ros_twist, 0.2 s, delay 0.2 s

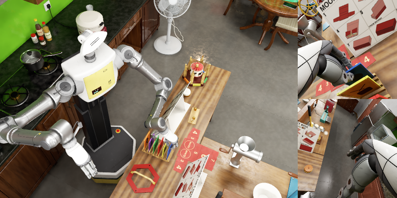R 559 -401 642, 0 0 -100, 100 0 0, 104, tips 9 -10 133, 25 112 135, 7 113 135, -11 113 131. L 616 166 159, 0 0 -100, -93 -37 0, 5, tips 17 -40 134, 26 -61 135, 7 -62 135, -11 -43 72. Base. Camera 1154 -565 1898, -43 42 -80, 68 73 1

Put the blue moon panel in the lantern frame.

right_twist: {linear: {x: 0.000, y: 0.000, z: 0.000}, angular: {x: 0.00, y: 0.00, z: 0.00}}
right_gripper: {position: 0.104}
right_thumb: {thumb_x: 0.000, thumb_y: 0.000, thumb_z: 0.000}
right_index: {index_x: 0.000, index_y: 0.000, index_z: 0.000}
right_middle: {middle_x: 0.000, middle_y: 0.000, middle_z: 0.000}
right_ring: {ring_x: 0.000, ring_y: 0.000, ring_z: 0.000}
left_twist: {linear: {x: -0.001, y: -0.001, z: 0.055}, angular: {x: 0.00, y: 0.00, z: 0.00}}
left_gripper: {position: 0.000}
left_thumb: {thumb_x: -0.001, thumb_y: -0.010, thumb_z: -0.005}
left_index: {index_x: -0.003, index_y: 0.006, index_z: -0.002}
left_middle: {middle_x: 0.003, middle_y: -0.005, middle_z: 0.001}
left_ring: {ring_x: 0.000, ring_y: 0.000, ring_z: 0.000}
cmd_vel: {linear: {x: 0.000, y: 0.000}, angular: {z: 0.00}}
